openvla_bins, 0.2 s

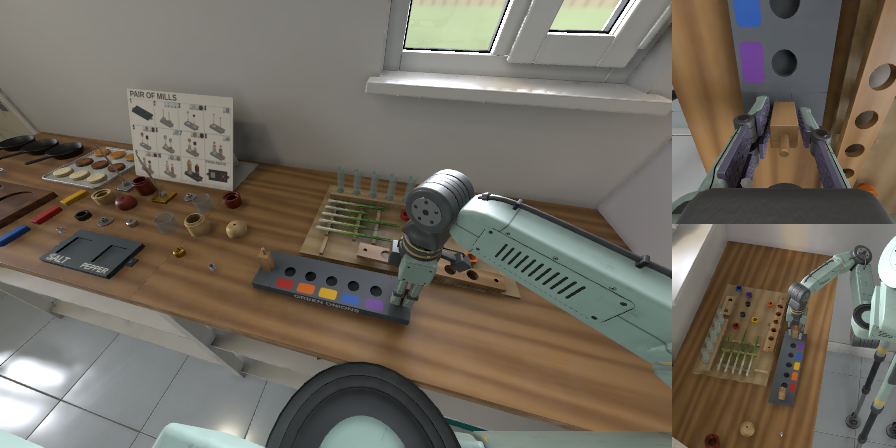R 143 142 492, 0 71 71, 25 -68 69, 32. Base. Camera 500, 0 -71 -71

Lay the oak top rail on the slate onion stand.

128 115 115 128 128 128 68 128 128 128
